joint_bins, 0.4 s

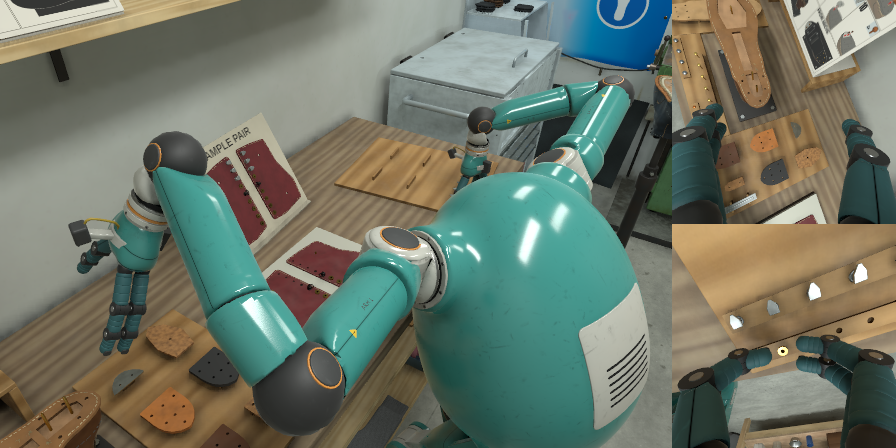R joints 85 106 -67 134 -85 74 -48, 363 -342 850, 0 0 -100, 14 -99 0, 23, tips 0 -21 129, 12 20 131, -12 20 131. L joints 117 146 -62 119 -94 104 -6, 244 625 1129, 20 54 -82, 98 -7 19, 126, tips 0 75 145, 12 -74 147, -12 -74 147. Torso joints 391. Base. Camera -338 676 1611, 64 -50 -58, -62 -79 0

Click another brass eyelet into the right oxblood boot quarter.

124 125 126 128 122 124 131 39 128 129 128 128 127 128 128 127 128 128 128 128 128 128 128 128 255 128 128 128 128 128 128 128 128 128 128 128 128 128
